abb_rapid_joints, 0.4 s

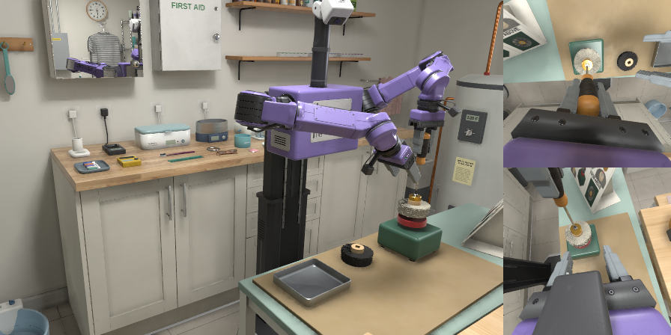R joints 108 51 71 108 -34 -55 -34, 486 -53 307, 2 71 -71, 100 -2 0, 60. L joints 129 28 66 102 -27 -98 -102, 454 72 361, 0 1 -100, -28 -96 -1, 30. Torso joints 806. Base. Camera 1137 -1088 657, -77 56 -29, 58 81 2
T_ROB_R: MoveAbsJ [108.4,51.0,70.8,108.4,-33.6,-55.1,-34.1], vmax, fine, tool0;
T_ROB_R: g_MoveTo 60.0;
T_ROB_L: MoveAbsJ [129.5,28.2,66.5,101.9,-26.9,-98.4,-102.2], vmax, fine, tool0;
T_ROB_L: g_MoveTo 30.2;
Set_torso [805.9];
Set_base [0.0,0.0,0.0];

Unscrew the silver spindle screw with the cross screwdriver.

T_ROB_R: MoveAbsJ [108.3,50.9,70.9,108.2,-33.5,-55.1,-34.2], vmax, fine, tool0;
T_ROB_L: MoveAbsJ [128.9,28.3,66.2,102.0,-27.6,-97.8,-102.5], vmax, fine, tool0;
T_ROB_L: g_MoveTo 21.2;
